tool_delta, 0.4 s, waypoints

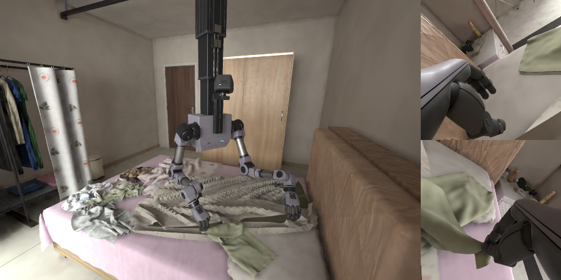R -21 753 862, 11 99 -3, 71 -10 -70, 0, tips 10 45 121, 20 41 122, 5 52 128, -11 47 122, -28 49 110. L 472 698 903, -2 100 -9, 16 10 98, 45, tips 15 -17 125, 23 -77 125, 5 -77 125, -13 -77 121, -34 -78 110. Base. Camera 1380, 0 25 97, 100 -1 0

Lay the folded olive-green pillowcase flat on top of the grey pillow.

R499498500499499501500t509524487i499488493m500485491r499501500l500501499 L501500501501500500499t500500500i500501500m500500500r500501500l500500500 B529514380
